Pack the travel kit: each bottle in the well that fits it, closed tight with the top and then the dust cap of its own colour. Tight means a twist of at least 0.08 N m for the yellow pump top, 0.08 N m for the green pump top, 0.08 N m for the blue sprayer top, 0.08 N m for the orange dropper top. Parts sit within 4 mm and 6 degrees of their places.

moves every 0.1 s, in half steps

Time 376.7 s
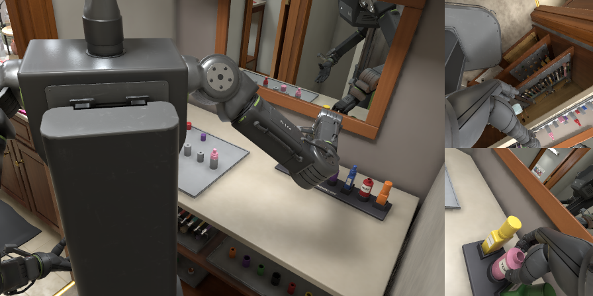C533 R589672521497600501510499599033t513514605i520560606m506558606r492536547l482535543e565620428 L420696426550478584478403487081t513510603i518411604m503410605r489410602l476412586e411624343

R498512499
R496512499
hold
hold
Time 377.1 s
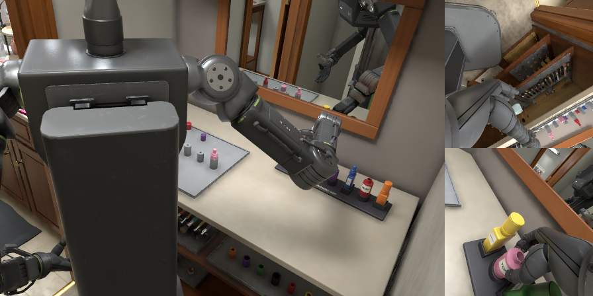C533 R589674521497600502510499600033t513514605i520560606m506558606r492536547l482535543e564621428 L420696426550478584478403487081t513510603i518411604m503410605r489410602l476412586e411624343

hold
R498498499t501511498i499494498m500495498
R496496499t500504500i500498500m500498500
R496492499t500499500i500501500m500501500
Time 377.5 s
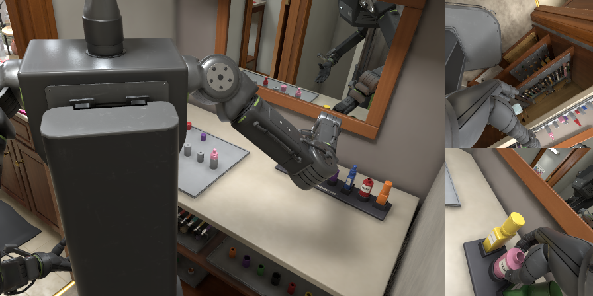C533 R589674521497600502510499599034t513513605i520560606m506559606r492536547l482535543e564621428 L420696426550478584478403487081t513510603i518411604m503410605r489410602l476412586e411624343

R496486501t500499500i500501500m500501500
R497466503t500499500i500502500m500502500
R494446505500498500500t500498500i500503500m500503500
R486420504499492497500t500495500i500507500m500507500r500499501l500500501
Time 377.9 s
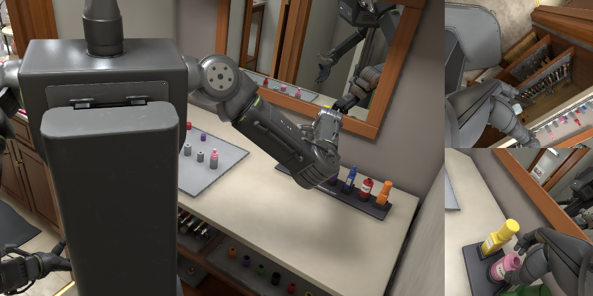C533 R588668521497600502509499600039t513511605i520563606m506562606r492536547l482535543e565619428 L420696426550478584478403487081t513510603i518411604m503410605r489410602l476412586e411624343

R470406501499484497500t500495500i500508500m500510500l501498502
R440416498499476497500t500498500m500507500r500498505l500499504
R409442496500472500500r500499504l500499503
R383476490500472500500
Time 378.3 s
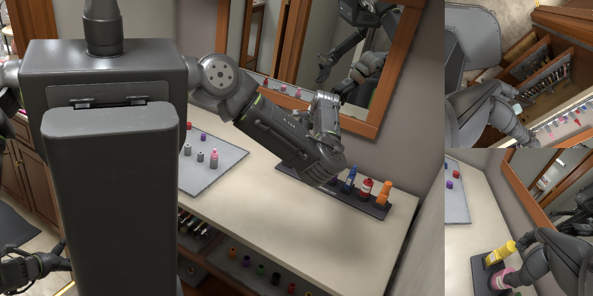C533 R581656521498600501499499600050t513507605i520570606m506570606r492534551l482533546e567616425 L420696426550478584478403487081t513510603i518411604m503410605r489410602l476412586e411624343

R370498488500472500500t500501500r500500502l500500503
R362510486498470499500
R358514484498470499500r500500502
R360516485498470499500r500500502e493508496
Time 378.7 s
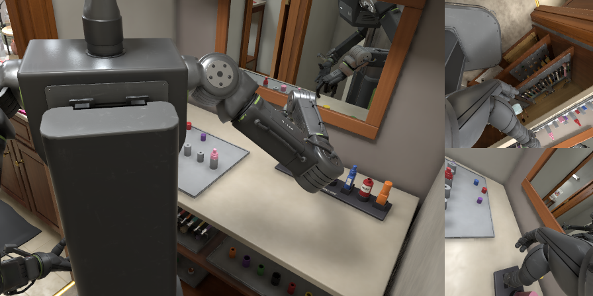C533 R557657519499600500481500598049t513508605i520570606m506570606r492534554l482533549e566618423 L420696426550478584478403487081t513510603i518411604m503410605r489410602l476412586e411624343

R361518483500470500500l501500501e494510500
R364518486499470502500r500500502
R365516489499470502500
R366516491500470500500
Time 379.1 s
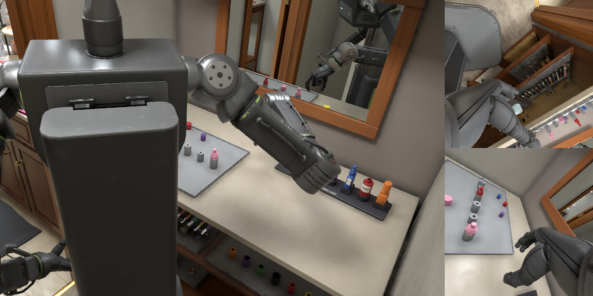C533 R538660517500600500467500595049t513508605i520570606m506570606r492534555l482533550e565619424 L420696426550478584478403487081t513510603i518411604m503410605r489410602l476412586e411624343

R364518493500472500500
R364522493500474500500
R370526494500478500500
R396536492
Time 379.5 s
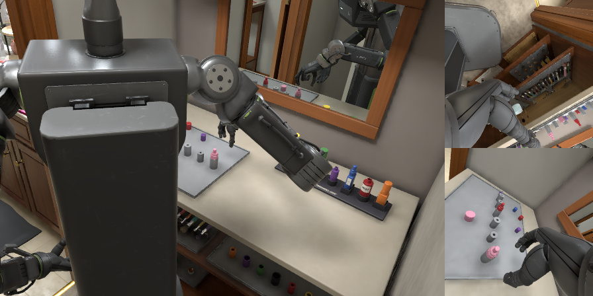C533 R515664516501600500453501588049t513508605i520570606m506570606r492534556l482533550e562623430 L420696426550478584478403487081t513510603i518411604m503410605r489410602l476412586e411624343

R427544493
R458536493
hold
hold
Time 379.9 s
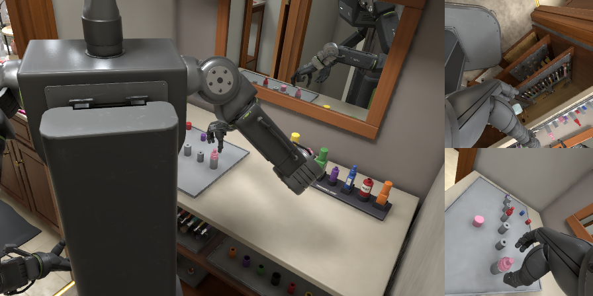C533 R508669515500600500451500587049t513508605i520570606m506570606r492534556l482533550e558628432 L420696426550478584478403487081t513510603i518411604m503410605r489410602l476412586e411624343

hold
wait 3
R499500502
hold
hold
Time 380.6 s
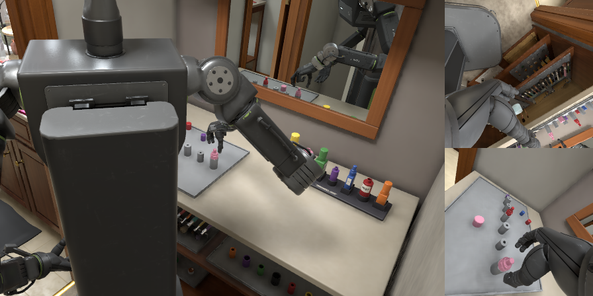C533 R508669515500600500451500587049t513508605i520570606m506570606r492534556l482533550e558628432 L420696426550478584478403487081t513510603i518411604m503410605r489410602l476412586e411624343

R500500500
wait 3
R497508501t500503500i500496500m500496500
R497520503
R497532503
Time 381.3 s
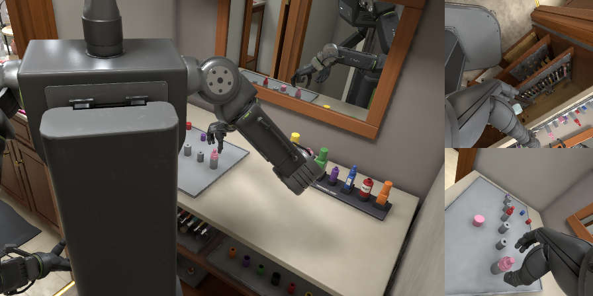C533 R508670515500600500451500587045t513510605i520567606m506567606r492534556l482533550e558628432 L420696426550478584478403487081t513510603i518411604m503410605r489410602l476412586e411624343

R497542503t500502499m500498499
R499544502t500507499i499496499m500496499r500500498l500500499
R499540502t500501500i500499500m500499500r500499500l500499500
R499526502i500501500m500501500
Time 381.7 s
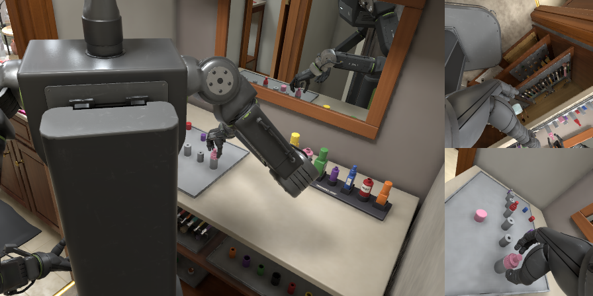C533 R508677516500600500451500587037t513515604i520564605m506564605r492534555l482533549e556630431 L420696426550478584478403487081t513510603i518411604m503410605r489410602l476412586e411624343

Rr500500501l500500501
hold
R498500499
R498500499
hold
Rt500506500i500495500m500495500
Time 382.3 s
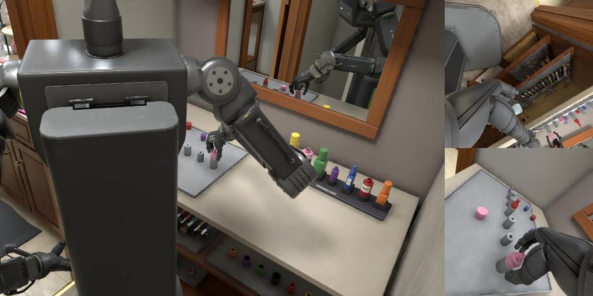C533 R508679516500600500451500587041t513513605i520566605m506566605r492534556l482533550e555630431 L420696426550478584478403487081t513510603i518411604m503410605r489410602l476412586e411624343

hold
Rt500506500i500495500m500495500
Rt500505500i500494500m500495500
Rt500505500i500494500m500495500
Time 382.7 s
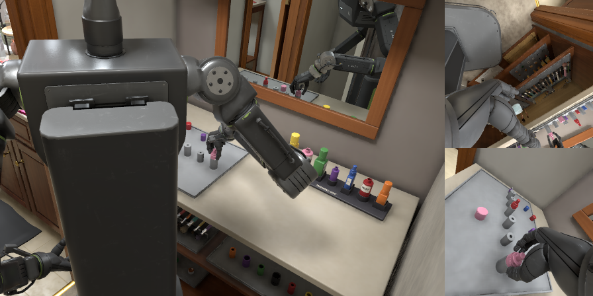C533 R508679516500600500451500587028t513519605i520560606m506559605r492534556l482533550e555630431 L420696426550478584478403487081t513510603i518411604m503410605r489410602l476412586e411624343

Rt500505500i500494500m500495500
Rt500505500i500494500m500495500
Rt500502499i500498499m500499500
Rt501509498i499496499m500498499r500500499l500500499
